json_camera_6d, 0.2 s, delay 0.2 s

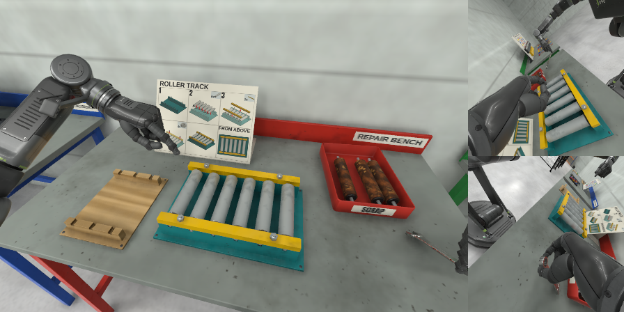R 474 227 434, 2 76 65, -98 -11 16, 11, tips 15 29 124, 15 64 126, 7 45 64, -10 43 57, -22 42 52. L -187 -13 524, 27 78 56, -94 9 32, 0, tips 32 -78 95, 28 -109 121, 5 -40 64, -10 -38 59, -22 -37 55. Base. Camera 571, -1 -78 -63
{"right": {"position": [0.474, 0.227, 0.434], "rotation": [-0.194, 0.636, -0.747, -0.981, -0.111, 0.161], "gripper": 0.011, "thumb": [0.015, 0.029, 0.124], "index": [0.015, 0.064, 0.126], "middle": [0.007, 0.045, 0.064], "ring": [-0.010, 0.043, 0.057], "little": [-0.022, 0.042, 0.052]}, "left": {"position": [-0.187, -0.013, 0.524], "rotation": [-0.199, 0.615, -0.763, -0.943, 0.091, 0.319], "gripper": 0.000, "thumb": [0.032, -0.078, 0.095], "index": [0.028, -0.109, 0.121], "middle": [0.005, -0.040, 0.064], "ring": [-0.010, -0.038, 0.059], "little": [-0.022, -0.037, 0.055]}, "base": [0.000, 0.000, 0.000]}

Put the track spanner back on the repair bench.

{"right": {"position": [0.468, 0.280, 0.443], "rotation": [-0.195, 0.614, -0.765, -0.981, -0.114, 0.158], "gripper": 0.000, "thumb": [0.015, 0.036, 0.123], "index": [0.016, 0.057, 0.124], "middle": [0.007, 0.045, 0.065], "ring": [-0.010, 0.043, 0.058], "little": [-0.021, 0.041, 0.053]}, "left": {"position": [-0.188, -0.013, 0.524], "rotation": [-0.199, 0.614, -0.763, -0.943, 0.091, 0.320], "gripper": 0.000, "thumb": [0.032, -0.078, 0.094], "index": [0.028, -0.109, 0.122], "middle": [0.005, -0.040, 0.064], "ring": [-0.010, -0.037, 0.058], "little": [-0.021, -0.037, 0.055]}, "base": [0.000, 0.000, 0.000]}
